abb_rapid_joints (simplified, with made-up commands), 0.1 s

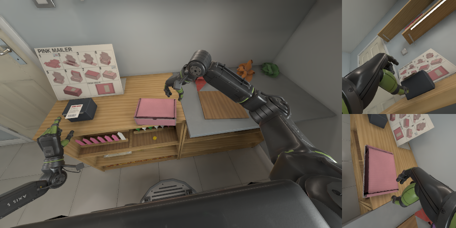R joints 65 33 -55 104 61 -82 13, 510 -86 147, 2 -9 -100, 71 71 -5, 46, tips 15 16 124, 23 77 125, 6 78 126, -10 40 66, -21 39 60. L joints 4 74 -56 94 -94 -79 161, 449 443 82, 98 3 -17, -17 0 -99, 54, tips 15 0 124, 15 -94 126, 6 -43 74, -10 -40 66, -21 -39 59. Torso joints 361. Base. Head -8 52. Camera 96 -9 542, 61 -9 -79, -14 -99 0
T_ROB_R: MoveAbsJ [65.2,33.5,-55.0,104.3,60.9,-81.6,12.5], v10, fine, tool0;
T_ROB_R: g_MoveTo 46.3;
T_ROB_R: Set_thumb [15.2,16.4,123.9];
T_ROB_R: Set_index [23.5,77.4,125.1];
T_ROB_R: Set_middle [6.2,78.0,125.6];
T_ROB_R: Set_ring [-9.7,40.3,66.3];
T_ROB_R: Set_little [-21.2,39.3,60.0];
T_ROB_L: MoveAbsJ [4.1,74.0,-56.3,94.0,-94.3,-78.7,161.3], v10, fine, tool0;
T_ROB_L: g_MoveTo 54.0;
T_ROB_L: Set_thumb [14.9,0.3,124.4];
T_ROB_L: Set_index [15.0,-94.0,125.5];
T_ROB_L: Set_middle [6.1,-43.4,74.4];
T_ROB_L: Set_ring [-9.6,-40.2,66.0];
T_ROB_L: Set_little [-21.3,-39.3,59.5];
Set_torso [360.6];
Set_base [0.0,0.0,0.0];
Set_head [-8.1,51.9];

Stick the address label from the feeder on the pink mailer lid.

T_ROB_R: MoveAbsJ [61.5,34.5,-56.1,113.9,49.2,-79.3,23.2], v400, fine, tool0;
T_ROB_R: g_MoveTo 46.5;
T_ROB_R: Set_thumb [15.3,16.0,123.9];
T_ROB_R: Set_index [23.5,77.4,125.0];
T_ROB_R: Set_middle [6.1,78.1,125.6];
T_ROB_R: Set_ring [-9.7,40.3,66.4];
T_ROB_R: Set_little [-21.1,39.3,60.1];
T_ROB_L: MoveAbsJ [4.8,73.3,-56.2,93.1,-94.7,-77.8,161.6], v40, fine, tool0;
T_ROB_L: g_MoveTo 38.7;
T_ROB_L: Set_thumb [14.9,-12.7,124.4];
T_ROB_L: Set_index [14.9,-83.0,125.5];
T_ROB_L: Set_middle [6.1,-43.6,74.7];
T_ROB_L: Set_ring [-9.8,-40.4,65.6];
T_ROB_L: Set_little [-21.2,-39.4,59.4];
